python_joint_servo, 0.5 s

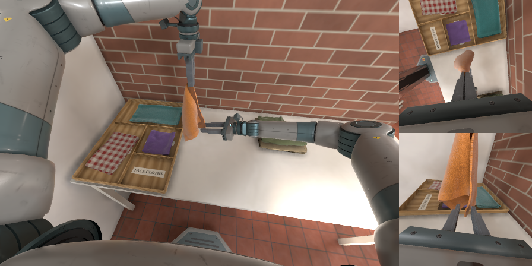R joints 73 29 -110 84 15 17 55, 662 57 986, 20 92 -34, 98 -21 0, 34. L joints 109 25 -99 84 107 -91 144, 663 119 1252, 0 0 -100, 100 -7 0, 3. Torso joints 857. Base. Head 8 50. Camera 134 10 1577, 63 9 -77, 14 -99 0
right.servo_j([1.275, 0.506, -1.923, 1.472, 0.257, 0.300, 0.956])
right.gripper.move(0.034)
left.servo_j([1.897, 0.431, -1.719, 1.465, 1.866, -1.591, 2.513])
left.gripper.move(0.003)
torso.move(0.857)
base.move(0.000, 0.000, 0.000)
head.move(0.138, 0.872)

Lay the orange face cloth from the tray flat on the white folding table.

right.servo_j([1.270, 0.508, -1.916, 1.472, 0.254, 0.299, 0.948])
right.gripper.move(0.022)
left.servo_j([1.897, 0.430, -1.720, 1.465, 1.866, -1.591, 2.515])
left.gripper.move(0.000)
